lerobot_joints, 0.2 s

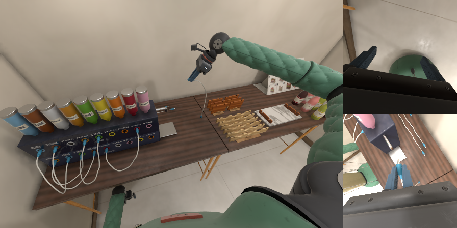R joints 69 67 -64 115 98 -72 -26, 718 -309 1223, 17 47 -87, 94 -34 -1, 12. L joints -12 5 -6 80 4 -67 6, 440 242 429, 0 0 -100, 0 -100 0, 110. Torso joints 850. Base. Camera 137 -27 1609, 66 -19 -72, -28 -96 0
{"right_j1.pos": 69.1, "right_j2.pos": 67.0, "right_j3.pos": -63.7, "right_j4.pos": 114.5, "right_j5.pos": 98.1, "right_j6.pos": -72.3, "right_j7.pos": -25.6, "right_grip.pos": 11, "left_j1.pos": -12.2, "left_j2.pos": 5.2, "left_j3.pos": -6.4, "left_j4.pos": 80.2, "left_j5.pos": 4.0, "left_j6.pos": -67.3, "left_j7.pos": 5.8, "left_grip.pos": 100, "t1.pos": 849.6, "forward.pos": 0.0, "left.pos": 0.0, "turn_left.pos": 0.0}

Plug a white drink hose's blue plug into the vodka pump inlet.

{"right_j1.pos": 69.0, "right_j2.pos": 66.9, "right_j3.pos": -63.5, "right_j4.pos": 113.5, "right_j5.pos": 98.2, "right_j6.pos": -72.5, "right_j7.pos": -26.7, "right_grip.pos": 0, "left_j1.pos": -12.3, "left_j2.pos": 5.2, "left_j3.pos": -6.4, "left_j4.pos": 80.2, "left_j5.pos": 4.0, "left_j6.pos": -67.2, "left_j7.pos": 5.8, "left_grip.pos": 100, "t1.pos": 849.6, "forward.pos": 0.0, "left.pos": 0.0, "turn_left.pos": 0.0}
